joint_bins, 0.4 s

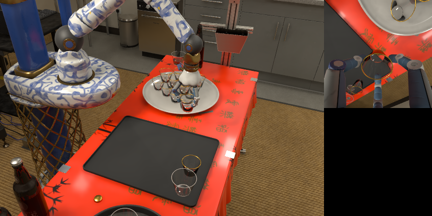R joints -36 46 -32 96 31 47 -29, 541 113 160, 0 0 -100, 95 32 0, 59, tips 0 -39 146, 31 18 146, -32 18 146. Torso joints 576. Base. Camera 822 -900 865, -30 75 -58, 93 38 1

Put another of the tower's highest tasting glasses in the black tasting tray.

171 156 130 90 134 140 98 78 128 128 128 128 129 128 128 128 127 128 128 128 128
